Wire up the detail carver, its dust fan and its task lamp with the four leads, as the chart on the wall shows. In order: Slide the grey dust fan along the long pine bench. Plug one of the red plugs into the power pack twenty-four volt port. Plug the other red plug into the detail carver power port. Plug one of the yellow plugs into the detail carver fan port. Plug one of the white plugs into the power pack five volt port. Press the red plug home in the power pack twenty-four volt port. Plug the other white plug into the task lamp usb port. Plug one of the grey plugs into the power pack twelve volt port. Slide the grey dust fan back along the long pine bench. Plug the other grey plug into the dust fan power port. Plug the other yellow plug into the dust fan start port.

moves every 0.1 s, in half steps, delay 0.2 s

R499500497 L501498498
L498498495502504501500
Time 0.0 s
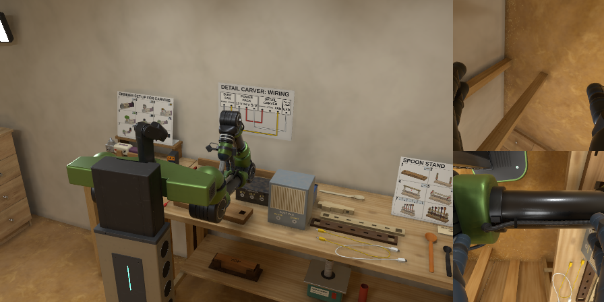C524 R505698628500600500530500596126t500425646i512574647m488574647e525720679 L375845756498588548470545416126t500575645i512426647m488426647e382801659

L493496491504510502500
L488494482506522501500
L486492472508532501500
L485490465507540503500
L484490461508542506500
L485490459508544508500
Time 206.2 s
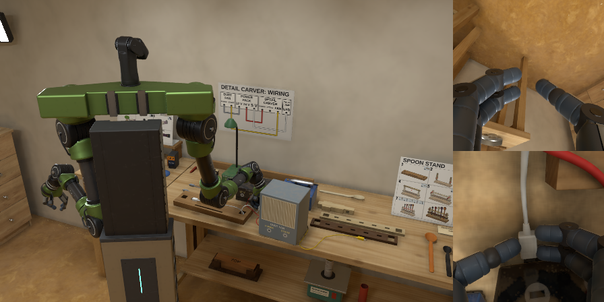C524 R549791710495599511408492538014t500484629i512515631m488514631e492726637 L307757664495595531401500485015t500517645i512484646m488484646e384728588

Rt500495500i500505500m500507500
Rm500507500
Rm500507500
R496500500t500499501m500506500
hold
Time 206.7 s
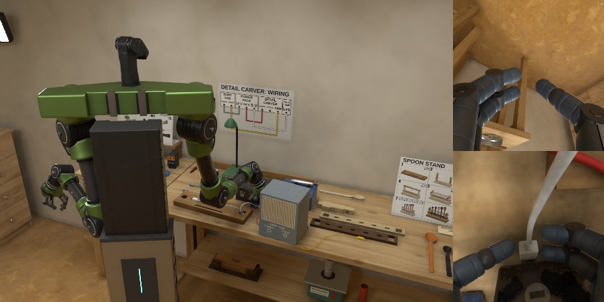C524 R549791710496599511408492538024t500479628i512520631m488519630e492726637 L307757664495595531401500485015t500517645i512484646m488484646e384728588

R494498498m500506501
R492498494t500499501
R492500492t500499501
R492500492m500506502
R493500495t500499501
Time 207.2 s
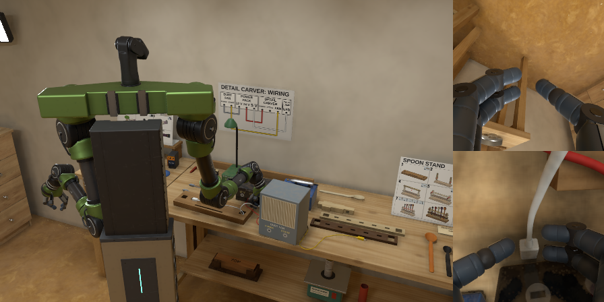C524 R549791710496599510408492539025t500478629i512520631m488521630e492727636 L307757664495595531401500485015t500517645i512484646m488484646e384728588

hold
hold
R497496503m500504501
R499492506t500504500i500496500m500499501
R499490508t500505500i500495500m500496500
Rt500506500i500495500m500495500
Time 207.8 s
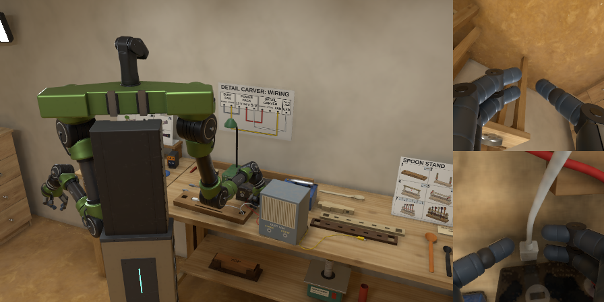C524 R549790710496599510408492538025t500478630i512520631m488521631e492727636 L307757664495595531401500485015t500517645i512484646m488484646e384728588

Rt500505500i500495500m500495500
Rt500506500i500495500m500495500
Rt500500499i500500499m500495500
Rt500502499i500499499m500499500
Rt500504497i500497498m500499498
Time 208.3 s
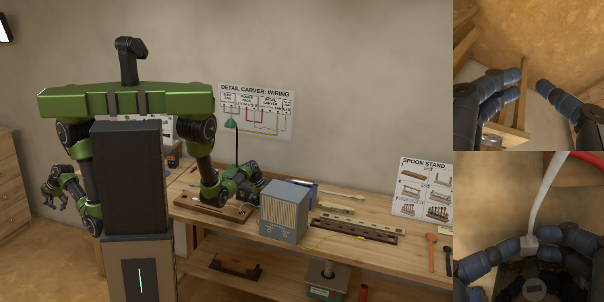C524 R549789711496599510408493538013t500484631i512515631m488514631e492726637 L307757664495595531401500485015t500517645i512484646m488484646e384728588

Rt500505497
Rm500498499
Rt500504498
Rm500498499
hold
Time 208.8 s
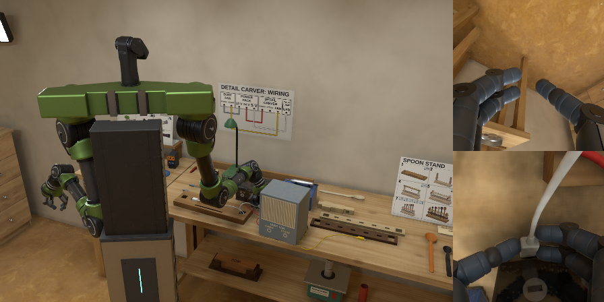C524 R549790711496599510408493538012t500485629i512515630m488515631e492726637 L307757664495595531401500485015t500517645i512484646m488484646e384728588

hold
R504500495
R510500491
R516502487
R517502486
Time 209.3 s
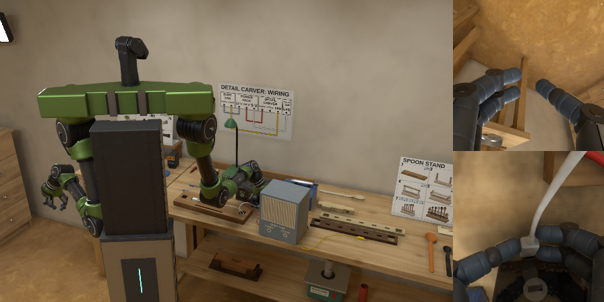C524 R550790710496599510408493538012t500485629i512515631m488515631e492726637 L307757664495595531401500485015t500517645i512484646m488484646e384728588

R513504486
R507506488
R503506493
R501506494
R500504496
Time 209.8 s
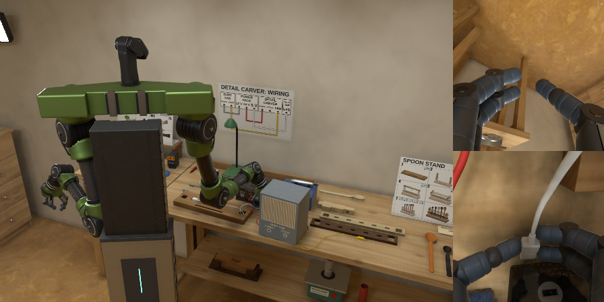C524 R552791708497599510408493538012t500486629i512514630m488515630e493727636 L307757664495595531401500485015t500517645i512484646m488484646e384728588

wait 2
Rt500503499i500497499m500496499
Rt500507497i500494498m500494497
Rt500509495i500492496m500491496
Rt500510494m500492497
R499494497
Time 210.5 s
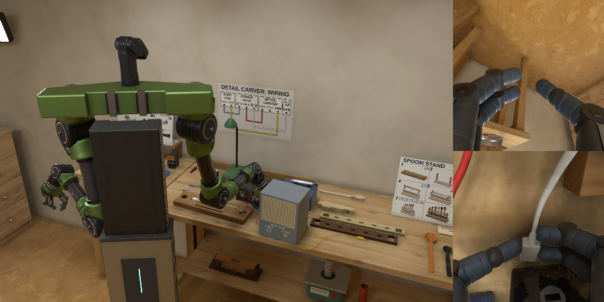C524 R552791708497599510408493538010t500487629i512513630m488514630e492727636 L307757664495595531401500485015t500517645i512484646m488484646e384728588

R497488497
R495478496
R496472494
R496472494505494498500
R496474494511490496500
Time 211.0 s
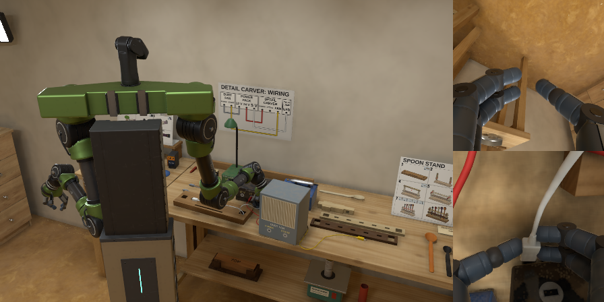C524 R552789708497599510408493538009t500487628i512512630m488514630e492727635 L307757664495595531401500485015t500517645i512484646m488484646e384728588

R492476494517484492500
R489478495519480491500
R483482495520478489500
R480484496520480489500
R482486497519482491500
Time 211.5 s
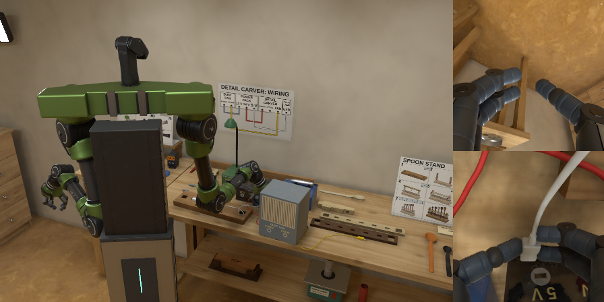C524 R550784707500598519404495528009t500487628i512512630m488514630e488729627 L307757664495595531401500485015t500517645i512484646m488484646e384728588

R486490498517486492500
hold
R494496498
R498496499503498499500
hold
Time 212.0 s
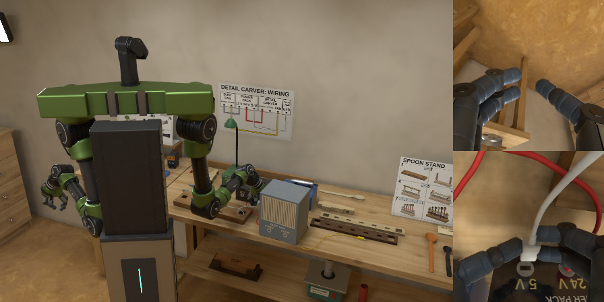C524 R548783707503596529402497519009t500487628i512512630m488514630e483730621 L307757664495595531401500485015t500517645i512484646m488484646e384728588

hold
hold
R502500501503500499500
R504502506507500499500
R506504511509500500500
R508504512509500500500
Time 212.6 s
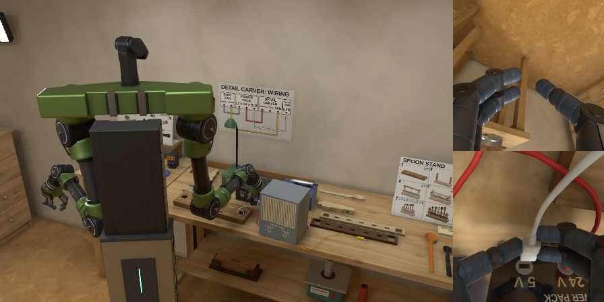C524 R548783708503595530402498518009t500487628i512512630m488514630e483730620 L307757664495595531401500485015t500517645i512484646m488484646e384728588

R509504515510500498500
R508502512510500498500
R505500509
hold
hold
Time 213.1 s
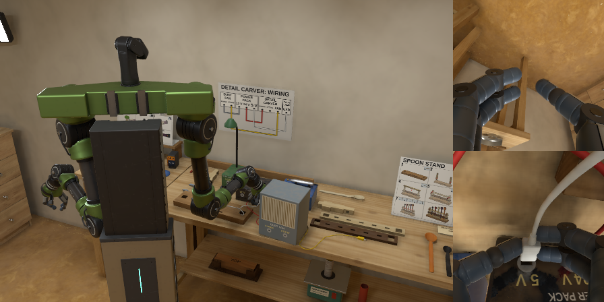C524 R549784711504593536402497518009t500487628i512512630m488514630e484730621 L307757664495595531401500485015t500517645i512484646m488484646e384728588

R501498498
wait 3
R500496500
hold
R501496503
R502498505
R503498508
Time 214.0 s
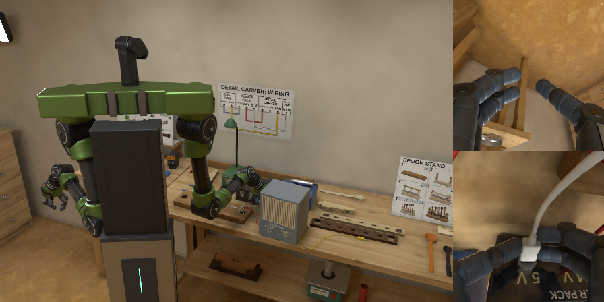C524 R550783711504593536402497518009t500487628i512512630m488514630e484730621 L307757664495595531401500485015t500517645i512484646m488484646e384728588

hold
hold
hold
R502498505
R503498508
R505498509
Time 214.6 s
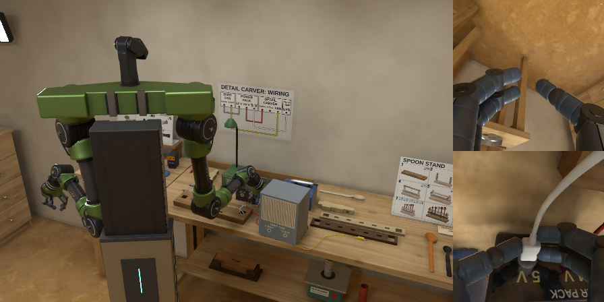C524 R550783712504593536402497518009t500487628i512512629m488514630e484730622 L307757664495595531401500485015t500517645i512484646m488484646e384728588

R506498511
R506498511
R506498511
hold
hold
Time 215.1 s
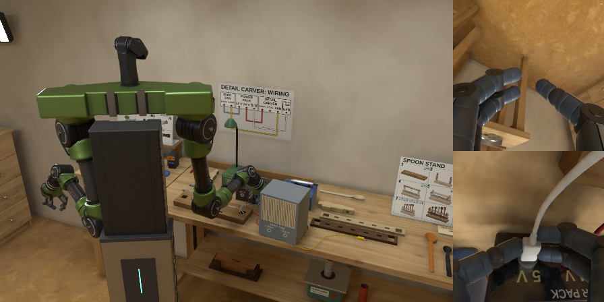C524 R550783713504593536402497518009t500488628i512513629m488514630e485730623 L306757663495595531401500485015t500517645i512484646m488484646e384728588

R506498511t500510494i500492496m500491496
R506498511t500511493i500491496m500490495
R506498511
R504498511
R504496511
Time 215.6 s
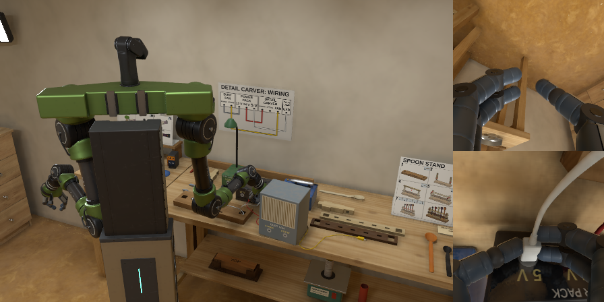C524 R551784713504593536402497518009t500488628i512513629m488515630e485730623 L306757663495595531401500485015t500517645i512484646m488484646e384728588

hold
hold
R506496511
R505496513
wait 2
R503496508
R501496503
R501496498
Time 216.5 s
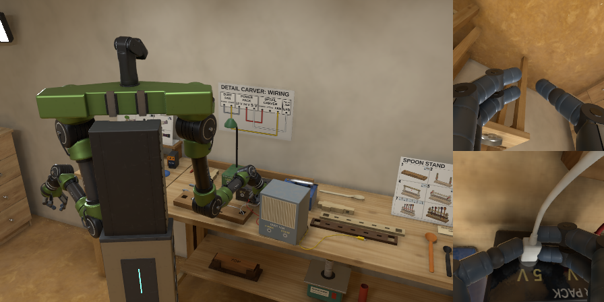C524 R551784714504593536402497518009t500488627i512513629m488515630e485730624 L306757663495595531401500485015t500517645i512484646m488484646e384728588

R498496495502502501500
R498496495
R496496494
R496498494500500500500
hold
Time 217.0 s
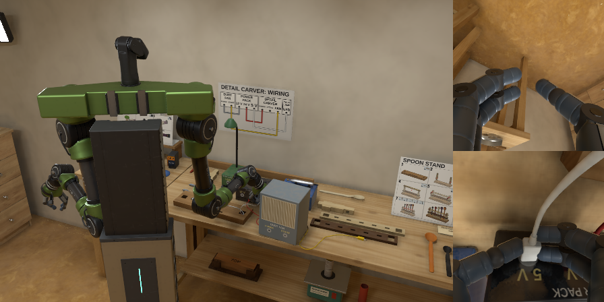C524 R551783713504593537402497518009t500488627i512512629m488514630e485730623 L307757664495595531401500485015t500517645i512484646m488484646e384728588

hold
R497498497
R498498499t500506496i500496498m500495497
Rt500495500i500505500m500503499
Rt500488502i500511501m500509501
Rt500487502i500512501m500510501
Ri500509501
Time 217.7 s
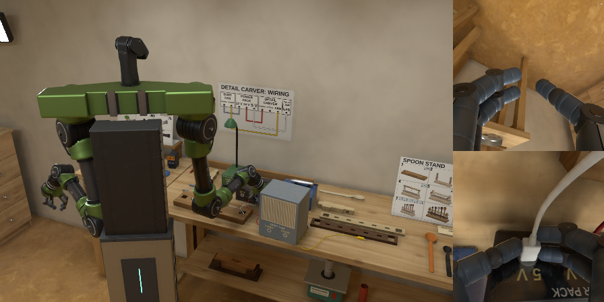C524 R550783713504593537402497518017t500483628i512517630m488518630e485730623 L307757664495595531401500485015t500517645i512484646m488484646e384728588

R501498498t500496500i500504500
Rt500499500i500501500m500501500
hold
hold
R499490497
R498480495
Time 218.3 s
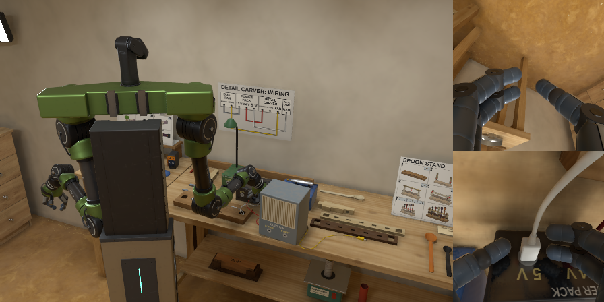C524 R550783713504593537402497518034t500474629i512525630m488525631e485730623 L307757664495595531401500485015t500517645i512484646m488484646e384728588

R496466494497502501500
R492454492495506502500
R483450495487514505500
R472450499480518506500
R462458503477516508500
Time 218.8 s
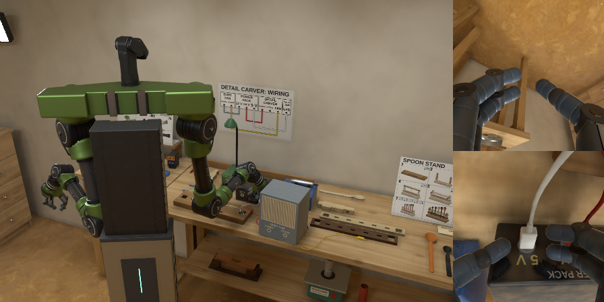C524 R549777712504594534402497521034t500474629i512525630m488525631e485730623 L307757664495595531401500485015t500517645i512484646m488484646e384728588

R456466505477508508500
R449476506480502506500
R447482506481498505500
R453488503483496504500
R460490502487496505500
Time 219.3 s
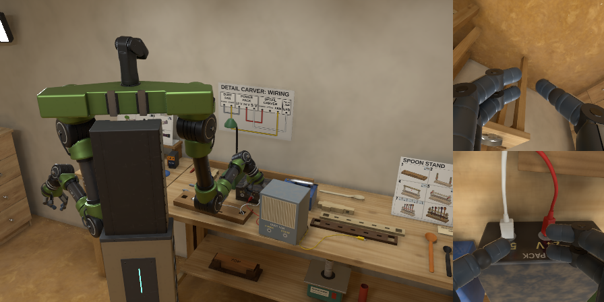C524 R541771714502598520404496528034t500474629i512525630m488525631e486729630 L307757664495595531401500485015t500517645i512484646m488484646e384728588

R473494501
hold
hold
hold
hold
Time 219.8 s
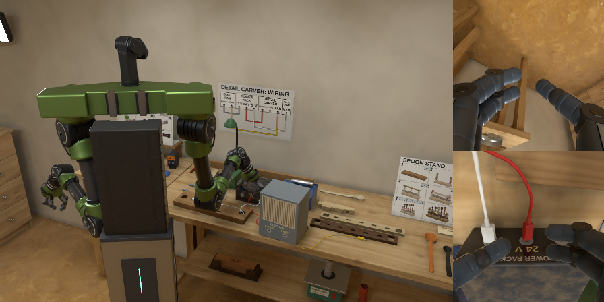C524 R535770714500599514404496527034t500474629i512525630m488525631e486728632 L307757664495595531401500485015t500517645i512484646m488484646e384728588

R502504501499502497500t500501500i500499500m500499500
R502512505498504495500t500501500i500500501m500499500
R504520511497508492500t500503499i500498499m500498499
R506528516498510490500t500502500i500498500m500498500
R506532516498512490500t500503499i500497499m500497499
R506536511496512489500t500500501i500500501m500500501
R504538506498510490500i500500501m500500501
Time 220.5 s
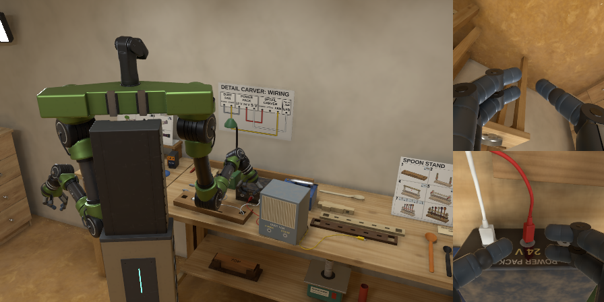C524 R536773716504599512405500531030t500476629i512523630m488523630e487728635 L307757664495595531401500485015t500517645i512484646m488484646e384728588

R502538501
R501532498500504496500i500499500
R499526497
hold
hold
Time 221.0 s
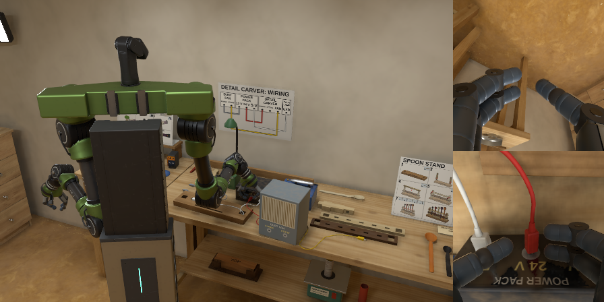C524 R537781717510599510407505536029t500476630i512522631m488522631e486727636 L307757664495595531401500485015t500517645i512484646m488484646e384728588

hold
hold
R497502497t500504500i500497500m500497500
R494504498t500503499i500498499m500497499
Rt500503500i500497500m500496500
Rt500505500i500495500m500495500
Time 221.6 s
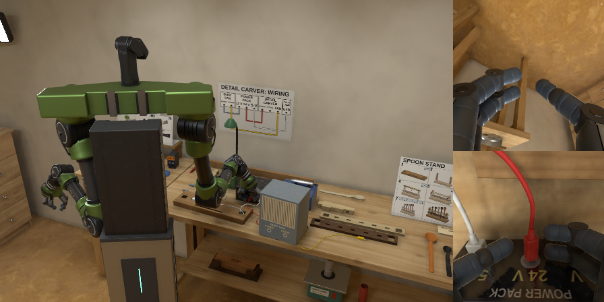C524 R537783717510599510407506536026t500478630i512521631m488521631e486727636 L307757664495595531401500485015t500517645i512484646m488484646e384728588

Rt500505500i500495500m500495500
Rt500505500i500495500m500495500
Rt500505500i500495500m500495500
Rt500505500i500495500m500495500
Rt500501500i500495500m500500499
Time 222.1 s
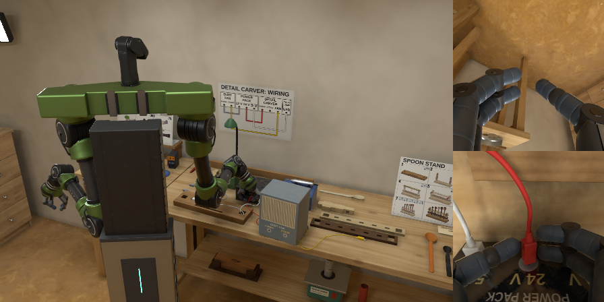C524 R536783717510599510407506536013t500484630i512515631m488515631e486727636 L307757664495595531401500485015t500517645i512484646m488484646e384728588

Rt500499499i500495500m500500499
Rt500503498i500499499m500497498
Rt500508496i500496497m500493497
Rt500512494i500494496m500491496
Rt500512493i500493496m500491496
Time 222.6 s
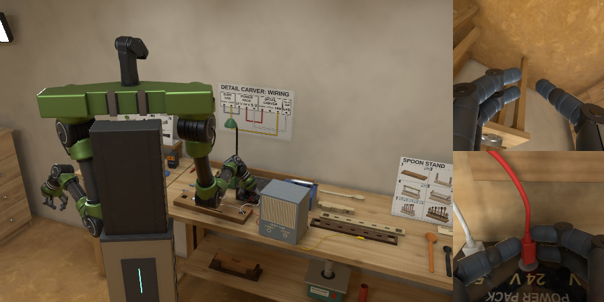C524 R536783717510599510407506536009t500486630i512510631m488513631e486727636 L307757664495595531401500485015t500517645i512484646m488484646e384728588

hold
hold
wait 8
R500496500
R501496503
R504496506
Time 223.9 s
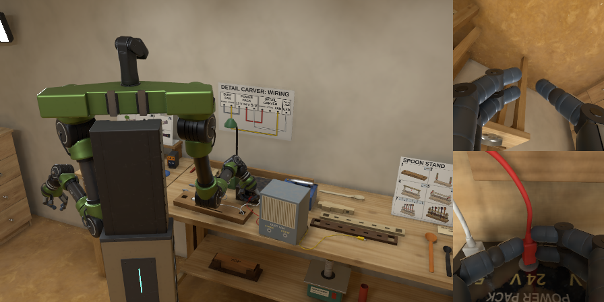C524 R536783717510599510407506536007t500488629i512510630m488513630e486727636 L307757664495595531401500485015t500517645i512484646m488484646e384728588

R504496511
R505496513
hold
hold
hold
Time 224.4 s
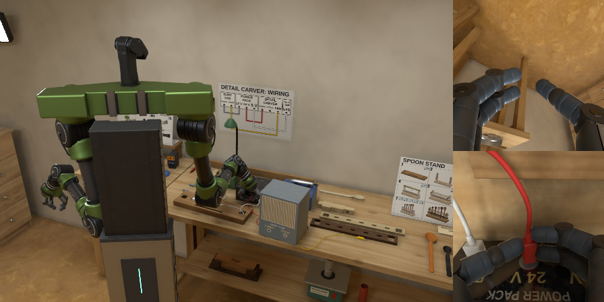C524 R537783718510599510407506536007t500488629i512510630m488513630e487727637 L306757663495595531401500485015t500517645i512484646m488484646e384728588

hold
hold
R504496506
R506496507
hold
hold
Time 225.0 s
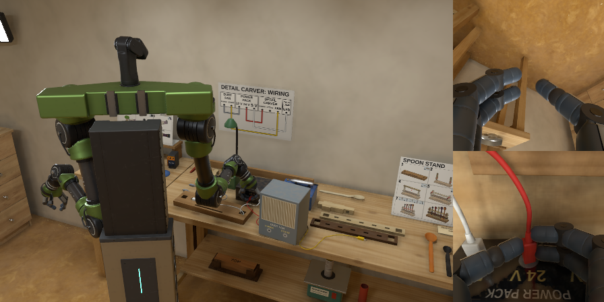C524 R537783718510599510407506536007t500488629i512510630m488513630e487727638 L306757663495595531401500485015t500517645i512484646m488484646e384728588

R504498506
R501498503
R500498500
R501498498
R500498496
hold
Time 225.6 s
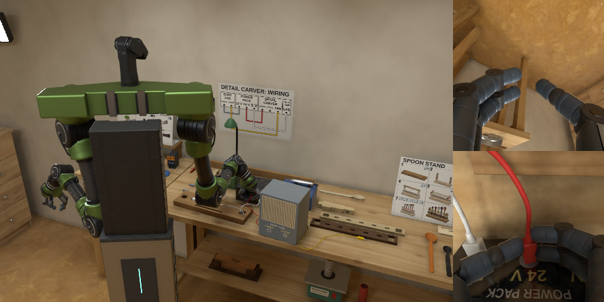C524 R537783718510599510407506536007t500488629i512510630m488513631e487727637 L307757664495595531401500485015t500517645i512484646m488484646e384728588

hold
hold
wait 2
R500496496
hold
hold
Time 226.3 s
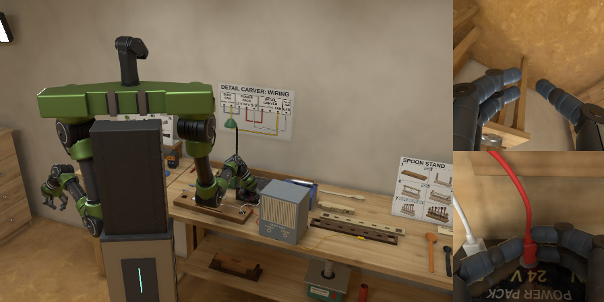C524 R537783718510599510407506536007t500488629i512510630m488513631e487727637 L307757664495595531401500485015t500517645i512484646m488484646e384728588

R500498496
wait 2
R501498498t500509494i500495497m500492496
Rt500501498i500501499m500498498
Rt500493500i500508500m500506499
Rt500490501i500510501m500508500
Rt500491501i500510501m500507500
Rt500495501i500505501
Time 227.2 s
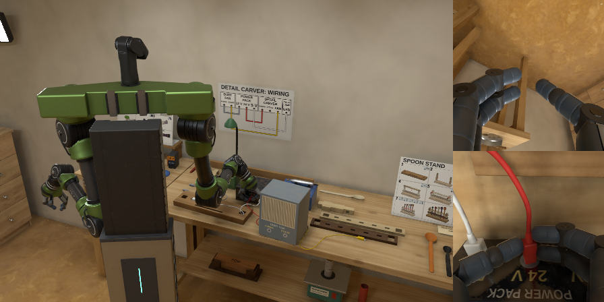C524 R537783718510599510407506536014t500484629i512514629m488516630e487727637 L307757664495595531401500485015t500517645i512484646m488484646e384728588

Rt500499500m500501500
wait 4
R500500500
hold
hold
R498498499
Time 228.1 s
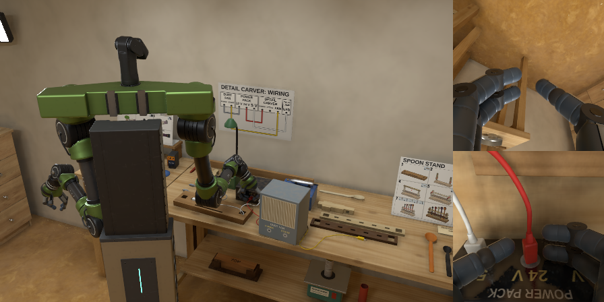C524 R537783718510599510407506536026t500478629i512521631m488521630e487727637 L307757664495595531401500485015t500517645i512484646m488484646e384728588

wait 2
R500480496t500499500i500501500m500501500
R499460493500498500500t500498500i500502500m500502500
R491438490499490502500
R482428486500480504500
R463426486499468506500
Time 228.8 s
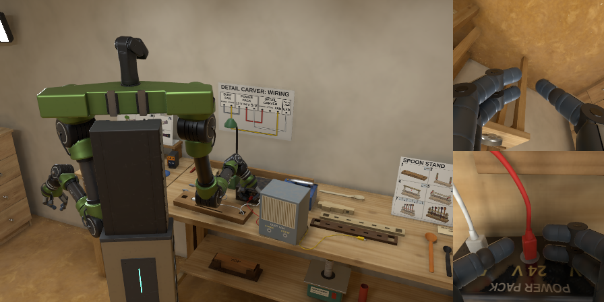C524 R537779718510599510407506535029t500477629i512522631m488522631e486727636 L307757664495595531401500485015t500517645i512484646m488484646e384728588

R443428486499460508500
R422438488499454508500
R410446491500452511500
R403460493500452511500
R401470496500452509500
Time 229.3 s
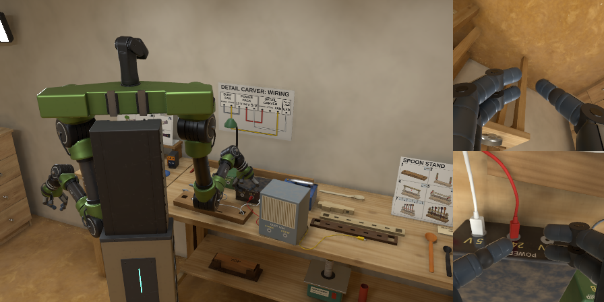C524 R527766716503599511401501512030t500476630i512523631m488523631e483729630 L307757664495595531401500485015t500517645i512484646m488484646e384728588

R408482497499452508500
R414490498499452506500
R420496498498452504500
R420498498499450502500
R420504498499450502500
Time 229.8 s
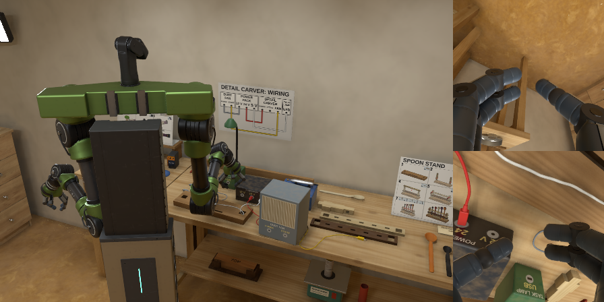C524 R510761716494599510402496482030t500476630i512523631m488523631e480730625 L307757664495595531401500485015t500517645i512484646m488484646e384728588

R420506498499450502500
R419510500499452502500
R419512500499452502500
R420516503499452502500
R422520503499452502500
